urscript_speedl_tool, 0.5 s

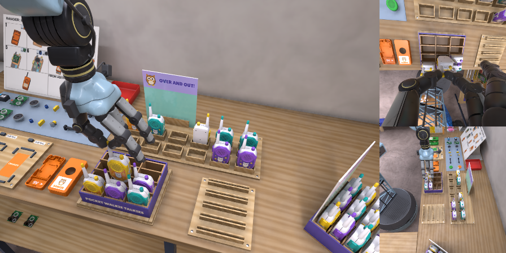R -182 445 434, 11 99 -3, 96 -11 -24, 1, tips 0 -13 175, 30 95 176, 0 12 177, -30 94 176. Camera 650, 2 67 74, 100 -3 0

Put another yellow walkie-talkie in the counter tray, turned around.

speedl(in_tool([0.001, -0.005, 0.045, 0.00, 0.00, 0.00]), a=5)
rq_move(255)
set_thumb([0.000, 0.000, 0.000])
set_index([0.000, 0.000, 0.000])
set_middle([0.000, 0.000, 0.000])
set_ring([0.000, 0.000, 0.000])
